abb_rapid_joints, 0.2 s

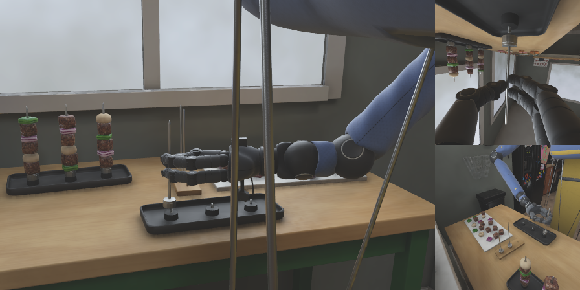R joints 53 38 -121 99 42 8 -37, 624 70 127, 42 90 -6, -91 42 0, 0, tips 0 -12 176, 15 10 178, -15 10 178. Torso joints 945. Camera -246 346 414, 89 -38 -26, -39 -92 2
MoveAbsJ [53.0,37.6,-120.6,98.8,41.6,8.2,-36.8], vmax, fine, tool0;
g_MoveTo 0.0;
Set_thumb [0.0,-11.8,176.2];
Set_index [15.2,10.4,177.9];
Set_middle [-15.2,10.4,177.8];
Set_torso [944.6];

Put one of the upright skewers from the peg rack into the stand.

MoveAbsJ [53.0,37.8,-120.6,98.8,41.6,8.4,-36.8], vmax, fine, tool0;
g_MoveTo 0.4;
Set_thumb [0.0,-5.2,173.4];
Set_index [15.2,5.8,176.3];
Set_middle [-15.2,5.1,175.9];
